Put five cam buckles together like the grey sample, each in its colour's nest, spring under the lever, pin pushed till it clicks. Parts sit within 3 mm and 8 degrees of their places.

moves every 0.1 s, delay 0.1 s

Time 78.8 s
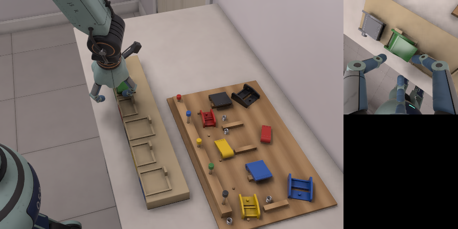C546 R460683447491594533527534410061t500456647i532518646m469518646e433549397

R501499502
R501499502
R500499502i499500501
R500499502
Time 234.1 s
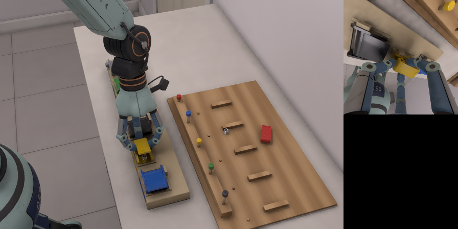C546 R482681400507596475527474407029t500480646i520512646m480512646e435549392

Ri493498498
R500501500499499500500
hold
R499501500500500500500i492498497
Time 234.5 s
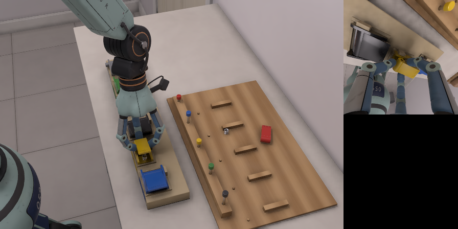C546 R482681400507596474528473408029t500480646i521512646m480512646e435549392

hold
hold
hold
R500501500m507498498
R501503500501499499500i493498498
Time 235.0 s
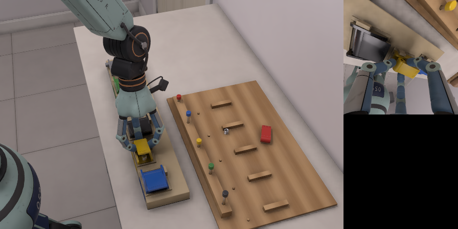C546 R482681400507596474527473408029t500480646i520512646m480512646e435549392

R501504500
R500503499i492498497m508498497
R500503500i492497497
R500503500
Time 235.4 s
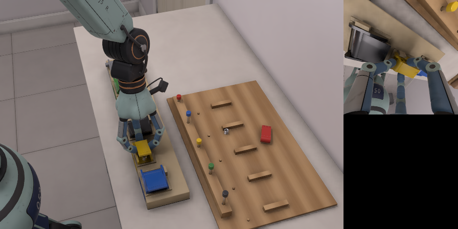C546 R482683400508596475528474408029t500480646i520512646m480512646e436549392

R501502500i493498498m507498498
hold
hold
Ri492498497m508498497
